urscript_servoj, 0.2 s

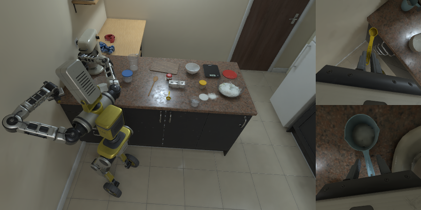R joints 107 47 -123 53 -62 73 143, 574 -417 65, 14 11 -98, 61 -79 0, 47. L joints 121 29 -90 117 98 -78 -119, 389 14 225, 40 -22 -89, -49 -87 0, 13. Torso joints 401. Base. Camera -652 533 1213, 27 -61 -74, -90 -44 3
servoj([1.8681, 0.8177, -2.1449, 0.9312, -1.0859, 1.2792, 2.4903]) # right
rq_move(147) # right
servoj([2.1134, 0.4985, -1.5681, 2.0337, 1.7056, -1.3555, -2.0767]) # left
rq_move(224) # left
set_torso([0.401])
set_base([0.000, 0.000, 0.0000])

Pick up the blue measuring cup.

servoj([1.8313, 0.8117, -2.1420, 0.9277, -1.0857, 1.2451, 2.4893]) # right
rq_move(254) # left
set_base([0.000, 0.000, 0.0001])
